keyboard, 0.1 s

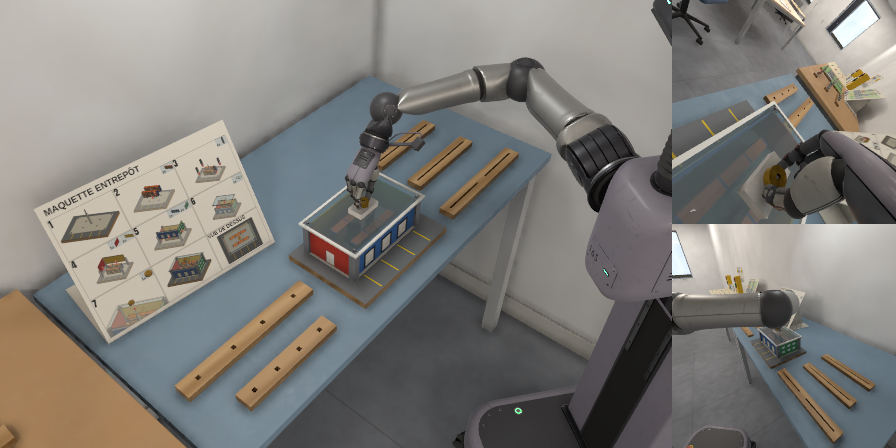R 53 942 1058, 2 100 1, -60 2 -80, 9, tips 12 25 104, 12 58 105, 6 36 55, -8 34 49. Base. Camera 1809, -1 69 72, 100 1 0

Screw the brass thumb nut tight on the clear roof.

> e11 x9 index 0 -1 -1 middle 0 1 -2 ring 0 1 -1
